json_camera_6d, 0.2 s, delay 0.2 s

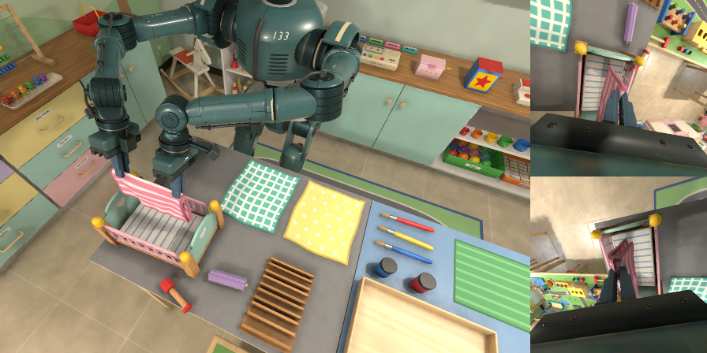R -371 -14 703, -16 80 58, 32 -52 79, 7. L -216 38 672, -15 80 58, -32 52 -79, 4. Base. Camera 846, 4 -59 -81
{"right": {"position": [-0.371, -0.014, 0.703], "rotation": [-0.934, -0.311, 0.176, 0.321, -0.515, 0.795], "gripper": 0.007}, "left": {"position": [-0.216, 0.038, 0.672], "rotation": [0.936, 0.307, -0.175, -0.318, 0.519, -0.793], "gripper": 0.004}, "base": [0.000, 0.000, 0.000]}

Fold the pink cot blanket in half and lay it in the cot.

{"right": {"position": [-0.393, 0.037, 0.685], "rotation": [-0.934, -0.313, 0.170, 0.316, -0.506, 0.803], "gripper": 0.007}, "left": {"position": [-0.236, 0.088, 0.655], "rotation": [0.936, 0.307, -0.175, -0.316, 0.508, -0.801], "gripper": 0.000}, "base": [0.000, 0.000, 0.000]}
